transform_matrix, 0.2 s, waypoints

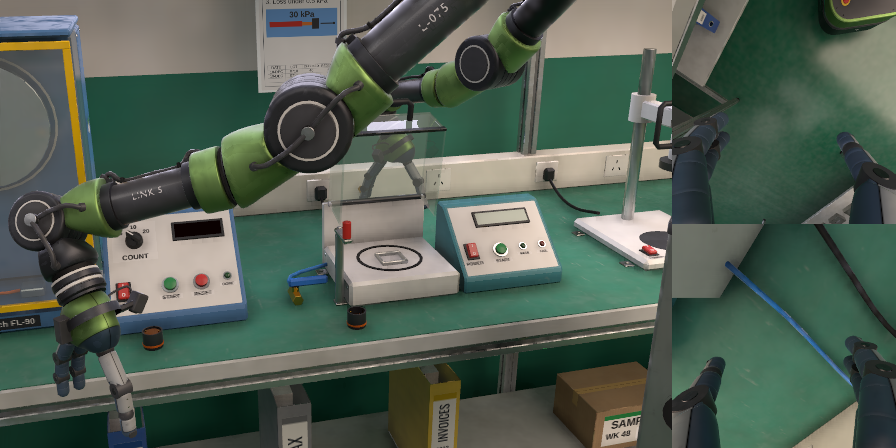R 569 -398 95, 0 0 -100, 100 0 0, 126, tips 0 -75 146, 12 74 147, -12 74 147. L 533 530 91, 2 0 -100, -98 22 -2, 119, tips 0 68 147, 12 -68 147, -12 -68 147. Camera -149 1103 636, 47 -81 -34, -87 -50 0
right matrix: 0.000 1.000 -0.003 0.569 1.000 0.000 -0.002 -0.398 -0.002 -0.003 -1.000 0.095; gripper: 0.126; thumb: 0.000 -0.075 0.146; index: 0.012 0.074 0.147; middle: -0.012 0.074 0.147
left matrix: -0.220 -0.975 0.017 0.533 -0.976 0.220 0.001 0.530 -0.005 -0.016 -1.000 0.091; gripper: 0.119; thumb: 0.000 0.068 0.147; index: 0.012 -0.068 0.147; middle: -0.012 -0.068 0.147

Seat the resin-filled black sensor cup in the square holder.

right matrix: 0.000 1.000 -0.001 0.569 1.000 0.000 0.000 -0.398 0.000 -0.001 -1.000 0.095
left matrix: -0.517 -0.853 0.067 0.558 -0.855 0.518 0.006 0.487 -0.040 -0.054 -0.998 0.091; gripper: 0.107; thumb: 0.000 0.060 0.149; index: 0.012 -0.062 0.149; middle: -0.012 -0.062 0.149
